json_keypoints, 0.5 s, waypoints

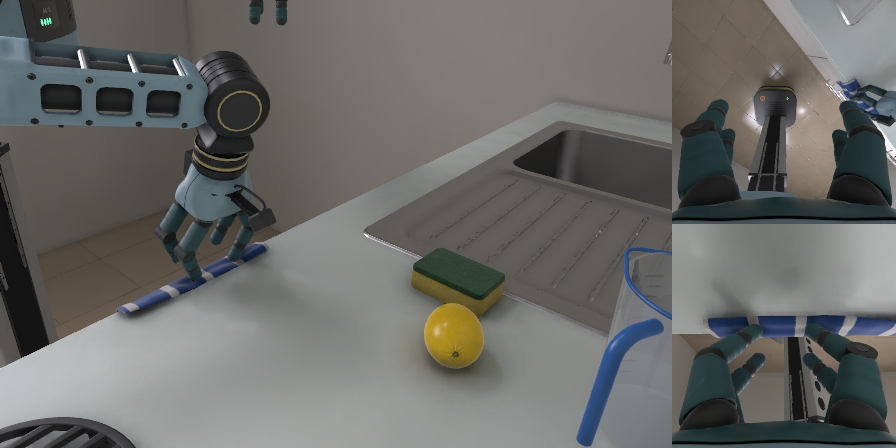R 390 -356 21, -20 21 -96, -71 -71 0, 44, tips 19 -30 131, 19 30 131, -19 30 131, -19 -30 131. L 467 -85 284, 0 0 -100, 0 -100 0, 112, tips 19 66 131, 19 -66 131, -19 -66 131, -19 66 131. Camera 490 -929 359, 10 88 -46, 100 -9 4
{"right": {"points": [414.2, -380.3, 135.8, 412.6, -333.0, 21.0, 367.3, -378.1, 20.8], "thumb": [18.6, -29.9, 131.4], "index": [18.6, 30.3, 131.1], "middle": [-18.6, 30.2, 130.8], "ring": [-18.6, -30.1, 131.0]}, "left": {"points": [467.0, -85.5, 403.9, 466.9, -151.3, 283.9, 466.7, -19.6, 284.0], "thumb": [18.6, 66.1, 131.0], "index": [18.6, -66.1, 131.0], "middle": [-18.6, -66.1, 131.0], "ring": [-18.6, 66.1, 131.0]}}

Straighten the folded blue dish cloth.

{"right": {"points": [449.7, -417.6, 131.8, 447.7, -369.4, 17.1, 401.0, -415.8, 17.3], "thumb": [18.8, -30.6, 131.1], "index": [18.6, 31.3, 132.1], "middle": [-18.6, 30.2, 130.7], "ring": [-18.6, -30.5, 130.9]}, "left": {"points": [467.2, -85.7, 403.8, 467.1, -151.5, 283.8, 466.8, -19.8, 283.9]}}
